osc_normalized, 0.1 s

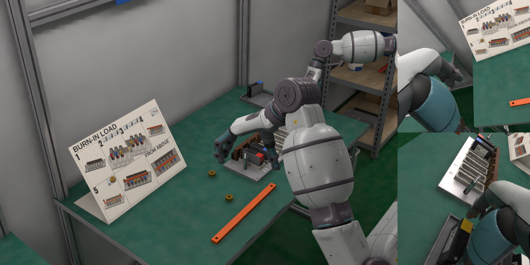R 551 -508 76, -3 -6 -100, 39 92 -7, 76, tips 21 -8 153, 22 122 155, 9 54 92. L 566 438 418, 0 0 -100, -100 0 0, 119, tips 21 14 152, 30 -130 154, 6 -130 154. Base. Camera 289 1453 1176, 32 -78 -54, -93 -36 -3

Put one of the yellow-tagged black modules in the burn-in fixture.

[0.001, 0.000, -0.031, 0.000, 0.000, 0.000, -0.27, 0.000, 0.000, 0.000, 0.000, 0.000, 0.000, 0.000, 0.000, 0.000, 0.000, 0.000, 0.000, 0.000, 0.000, 0.000, -1.00, 0.000, 0.000, 0.000, 0.000, 0.000, 0.000, 0.000, 0.000, 0.000, 0.000, 0.000, 0.000]
